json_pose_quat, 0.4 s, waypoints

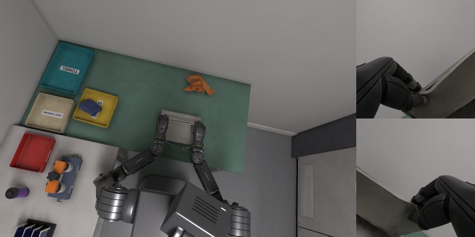R 513 -84 94, 78 5 -62, 62 0 78, 1, tips 14 36 103, 18 50 106, 4 49 105, -10 43 102, -23 44 92. L 520 90 95, 79 -5 -62, -62 -1 -79, 2, tips 13 -29 105, 17 -44 106, 4 -44 107, -11 -40 103, -23 -40 92. Base. Camera 156 92 1213, 31 -6 -95, 15 -98 11
{"right": {"position": [0.513, -0.084, 0.094], "rotation": [0.291, 0.629, 0.644, 0.325], "gripper": 0.001, "thumb": [0.014, 0.036, 0.103], "index": [0.018, 0.050, 0.106], "middle": [0.004, 0.049, 0.105], "ring": [-0.010, 0.043, 0.102], "little": [-0.023, 0.044, 0.092]}, "left": {"position": [0.520, 0.090, 0.095], "rotation": [0.292, -0.630, 0.642, -0.325], "gripper": 0.002, "thumb": [0.013, -0.029, 0.105], "index": [0.017, -0.044, 0.106], "middle": [0.004, -0.044, 0.107], "ring": [-0.011, -0.040, 0.103], "little": [-0.023, -0.040, 0.092]}, "base": [0.000, 0.000, 0.000]}

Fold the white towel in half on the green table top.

{"right": {"position": [0.463, -0.086, 0.080], "rotation": [0.275, 0.637, 0.652, 0.307], "gripper": 0.000, "thumb": [0.015, 0.052, 0.096], "index": [0.017, 0.037, 0.101], "middle": [0.004, 0.042, 0.102]}, "left": {"position": [0.470, 0.091, 0.080], "rotation": [0.277, -0.637, 0.650, -0.309], "gripper": 0.000, "thumb": [0.015, -0.054, 0.095], "index": [0.016, -0.029, 0.100], "middle": [0.004, -0.035, 0.103], "ring": [-0.011, -0.039, 0.103]}}
